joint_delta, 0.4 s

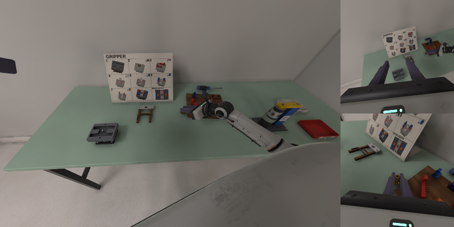R joints 2 45 -11 107 -134 41 -2, 562 -299 34, 77 29 -57, 35 -94 0, 17. L joints 80 58 -28 126 -92 91 31, 455 190 439, 69 -43 -59, -53 -85 0, 60. Torso joints 341. Base. Head -23 48. Camera 143 -31 529, 62 -26 -74, -39 -92 0

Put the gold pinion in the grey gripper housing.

R531477473559470561525484
